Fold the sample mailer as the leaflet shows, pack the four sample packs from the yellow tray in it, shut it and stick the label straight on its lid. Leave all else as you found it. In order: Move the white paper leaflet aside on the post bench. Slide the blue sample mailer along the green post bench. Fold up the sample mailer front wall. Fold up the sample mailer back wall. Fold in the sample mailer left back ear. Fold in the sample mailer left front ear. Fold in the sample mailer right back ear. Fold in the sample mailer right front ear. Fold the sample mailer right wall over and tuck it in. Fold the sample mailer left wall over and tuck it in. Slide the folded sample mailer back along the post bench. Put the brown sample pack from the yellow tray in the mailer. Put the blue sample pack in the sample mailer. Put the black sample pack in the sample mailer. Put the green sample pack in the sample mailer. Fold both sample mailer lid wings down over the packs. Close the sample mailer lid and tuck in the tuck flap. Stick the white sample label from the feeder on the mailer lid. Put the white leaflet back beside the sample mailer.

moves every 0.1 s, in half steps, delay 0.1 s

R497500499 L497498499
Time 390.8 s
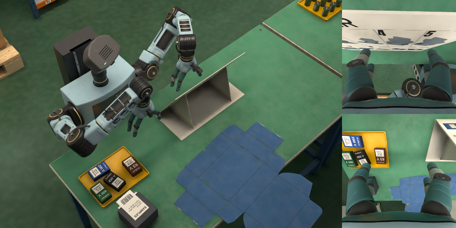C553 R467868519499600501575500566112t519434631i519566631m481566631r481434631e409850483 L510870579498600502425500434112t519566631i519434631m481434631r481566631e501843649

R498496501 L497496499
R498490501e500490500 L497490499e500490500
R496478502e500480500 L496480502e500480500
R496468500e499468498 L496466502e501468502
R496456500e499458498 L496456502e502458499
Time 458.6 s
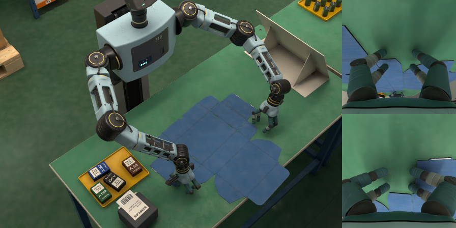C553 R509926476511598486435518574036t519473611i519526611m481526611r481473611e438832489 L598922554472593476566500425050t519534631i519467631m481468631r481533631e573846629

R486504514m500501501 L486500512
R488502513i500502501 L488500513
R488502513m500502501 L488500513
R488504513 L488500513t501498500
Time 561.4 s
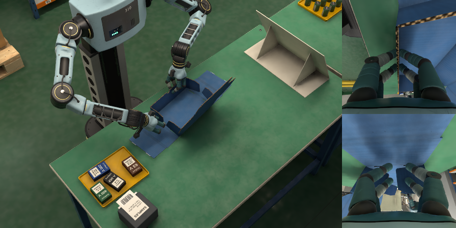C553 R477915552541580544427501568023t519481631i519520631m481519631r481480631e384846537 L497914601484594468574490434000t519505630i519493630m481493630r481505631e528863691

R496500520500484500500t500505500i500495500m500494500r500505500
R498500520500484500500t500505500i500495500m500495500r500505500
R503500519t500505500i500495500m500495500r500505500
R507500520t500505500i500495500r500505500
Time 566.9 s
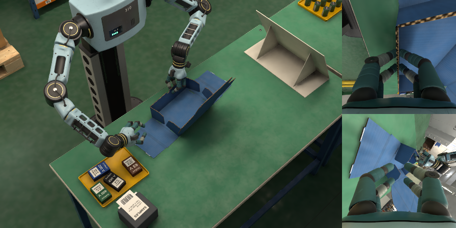C553 R458898528548550572490422561020t519482631i519518631m481518631r481482631e378844536 L497914601484594468574490434000t519505630i519493630m481493630r481505631e528863691

R483512467528526518500
R483512467528528518500e512526508
R483512467528528518500
R484514469530528519500e516532510
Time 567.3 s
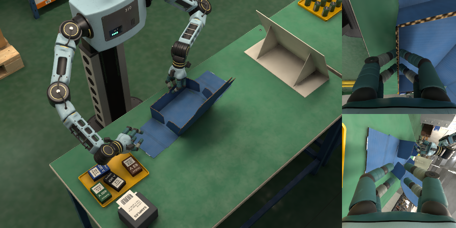C553 R456900522554543572508412547020t519482631i519518631m481518631r481482631e381847538 L497914601484594468574490434000t519505630i519493630m481493630r481505631e528863691

R484512469530526519500
R486510475524522516500
hold
hold
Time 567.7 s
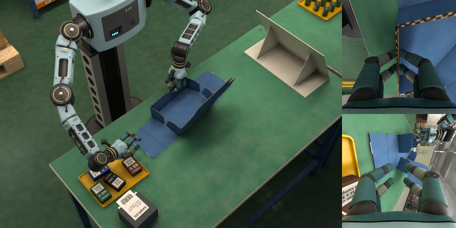C553 R453902517560538571523407530020t519482631i519518631m481518631r481482631e383851539 L497914601484594468574490434000t519505630i519493630m481493630r481505631e528863691

hold
hold
L498498504494500500500
L498490507492500499500
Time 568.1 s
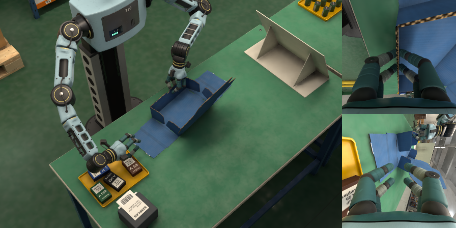C553 R453902516561537570524407528020t519482631i519518631m481518631r481482631e383851539 L497914601484593468574490434000t519505630i519493630m481493630r481505631e528863691

L499484508487500498500
L499476508486500499500
L501476510485500497500
L501476510485500497500
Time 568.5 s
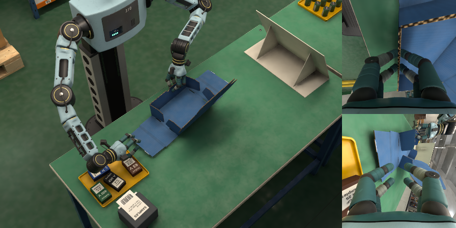C553 R453902516561537570524407528020t519482631i519518631m481518631r481482631e383851539 L497911602486591461574484435000t519506630i519493630m481493631r481505631e529861696

L502478512483498499500
L502478512483498499500
L500478513482498500500
L500478513482498500500
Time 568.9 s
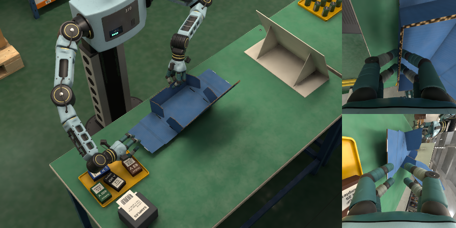C553 R453902516561537570524407528020t519482631i519518631m481518631r481482631e383851539 L498907604487587453575477438000t519506630i519493630m481493631r481505631e529857702

L502480514482498500500
L502478514482498500500
L502476514482498500500
L500478516482500500500
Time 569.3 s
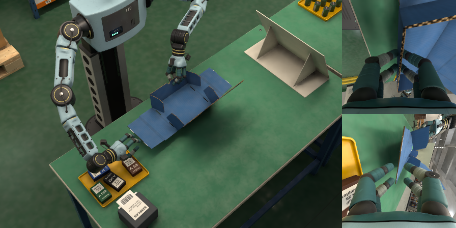C553 R453902516561537570524407528020t519482631i519518631m481518631r481482631e383851539 L498903606488582444575470441000t519506630i519494630m481493630r481505631e530852708

L501482510
hold
hold
L498500501
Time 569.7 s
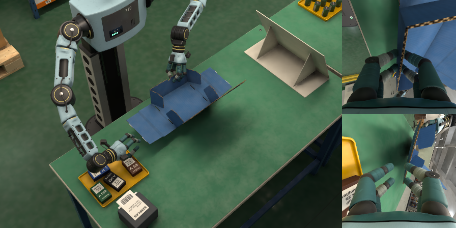C553 R453902516561537570524407528020t519482631i519518631m481518631r481482631e383851539 L498901607488579440575467443000t519506630i519494630m481493630r481505631e530848711

hold
hold
R495506512 L500500503497500500500
R491516523
R489524533
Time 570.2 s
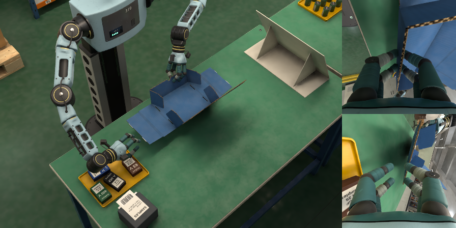C553 R453903518561537570524407528020t519482631i519518631m481518631r481482631e382851539 L499901607488579439575467443000t519506630i519494630m481493630r481505631e530848711

R489524533 L498498501
R495522534
R500520534
R508516538
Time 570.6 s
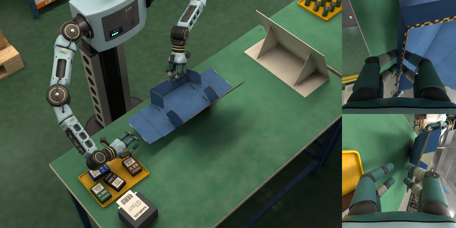C553 R452908523561537570524407528020t519482631i519518631m481518631r481482631e377853540 L498901607489579439575467443000t519506630i519494630m481493630r481505631e530848711

R514512538
R518508537
R521506534 L498500501
R518502524 L497502500501500502500i500534474r500461465
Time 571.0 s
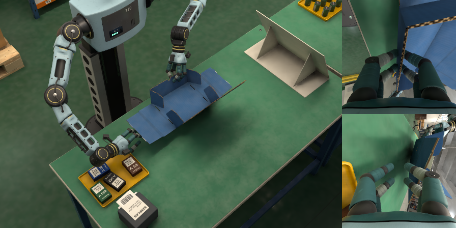C553 R455910529561537570524407528020t519482631i519518631m481518631r481482631e375854541 L498901607489579439575467443000t519506630i519494630m481493630r481505631e530848711

R513498512 L497508497506500500500
R511494504 L498512494508502501500
R510492499 L498516491510502499500
R510492499 L497516490511502501500
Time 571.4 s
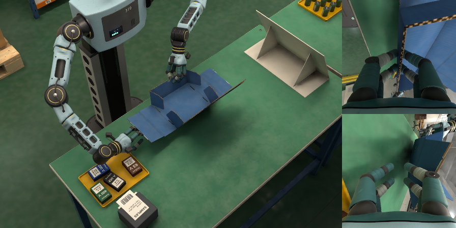C553 R457909530561537570524407528020t519482631i519518631m481518631r481482631e376854541 L498903606488581443575470441000t519506630i519494630m481493630r481505631e530851709

R512490498 L495518491513502500500
R512490498m500500501 L495518491516502500500
R513490500 L498520491516502500500
R517492501m500501501 L498520491516502500500
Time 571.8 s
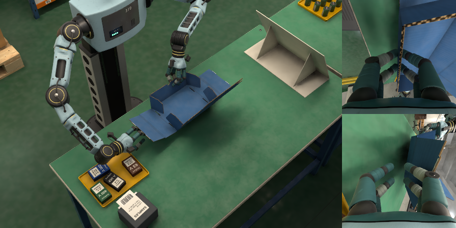C553 R459908530561537570524407528020t519482631i519518631m481517631r481482631e377854541 L498907604487586450575475438000t519506630i519494630m481493630r481505631e529857703

R518492503 L499522493516502500500
R520492504 L498522494516502500500
R518492506 L498522494516502500500
R518494506 L498520494514502498500
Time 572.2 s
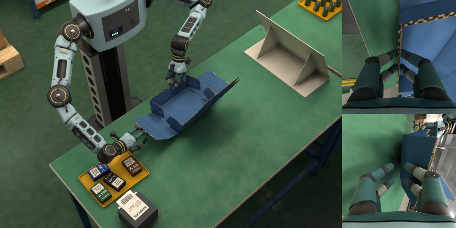C553 R462907530561537570524407528020t519482631i519518631m481517632r481482631e379854541 L498911603486590458574481436000t519506630i519493630m481493630r481505631e529860698

R518494506m500502500 L496518493514500498500
R517494504 L498516494514500498500
R514496504 L497514497512500498500
R508496503 L499508498
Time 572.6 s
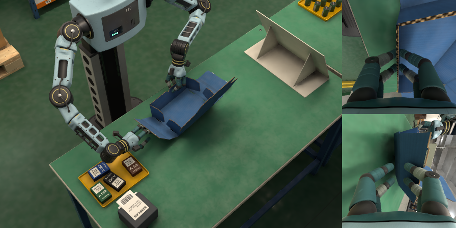C553 R465906531561537570524407528020t519482631i519518631m481518631r481482631e381854541 L497914602486593465574486435000t519506630i519493630m481493630r481505631e528864693

hold
hold
Rm500502499
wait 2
R508498512502500499500t500488500i500512500m500515500r500488500
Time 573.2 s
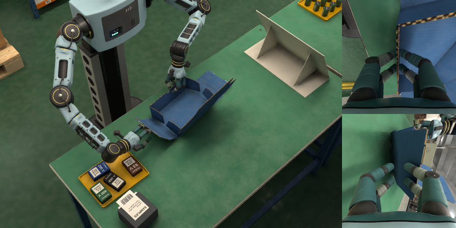C553 R466906531561537570524407528020t519482631i519518631m481518630r481482631e381854540 L497914601487593466574486434000t519506630i519493630m481493631r481505631e528864692

R515496521503500497500t500480500i500520500m500526499r500480500
R525492529505500496500i500519500m500528499
R527488532505500496500m500524498
R527486532505500496500m500517498
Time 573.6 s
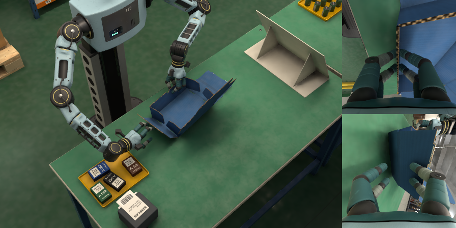C553 R469905534561535571523406527054t519464631i519535631m481539630r481466631e381855541 L497914601487593466574486434000t519506630i519493630m481493630r481505631e528864692

R526484533505500496500i500502500m500510499
R524482532m500505500
R524482532503500497500m500500501
R524484532502500496500m500497501
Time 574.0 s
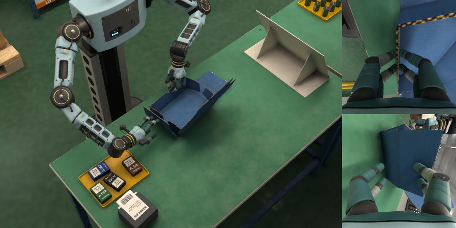C553 R473903539562532572521405524059t519462631i519538631m481550629r481463631e381856541 L497914601487593466574486434000t519506630i519494630m481493631r481505631e528864692

R524488532m500495502 L498500501501502502500
R524490532503500497500m500494502 L500500500503502503500
R523492530m500493502 L502500499505500506500
R523494530502500499500m500493501 L504500499506500508500
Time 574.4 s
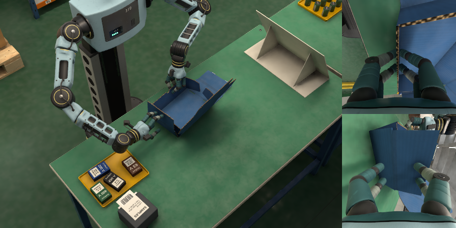C553 R477901544562530572520405523059t519462631i519538631m481545631r481462631e382857542 L497914601486593467574487434000t519506630i519493630m481493631r481505631e528864692

R522494529502500499500m500493500 L504500499508500509500
R522496526m500494500 L503500497508500509500
R521498524502500499500e514502501 L503500497508500509500
R519502523502500499500 L505500496508500509500
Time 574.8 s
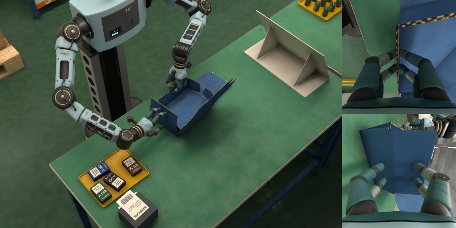C553 R481900548563529572519404522059t519462631i519538631m481538631r481462631e383858542 L498914601481594471575494434000t519506630i519494630m481493631r481505631e528864690

R517502523m500497500 L503500497508502509500
R511502517m500498500
L502500499
hold
